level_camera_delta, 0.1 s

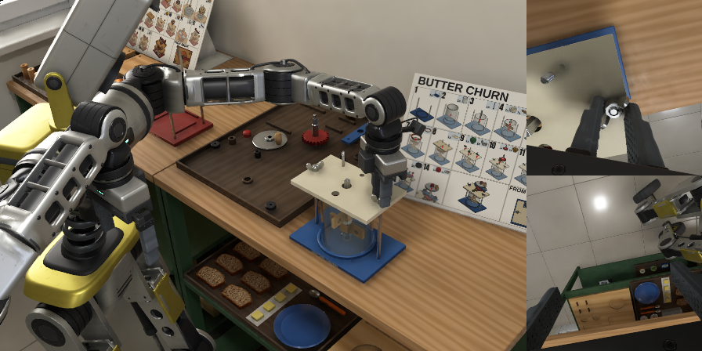R -259 638 747, 0 100 0, -71 0 70, 110. L 182 788 1010, 0 100 0, 29 -1 -96, 23. Base. Camera 970, -4 58 81, 100 7 0

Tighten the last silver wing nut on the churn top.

R500500500 L500500500500500500499 B500500500
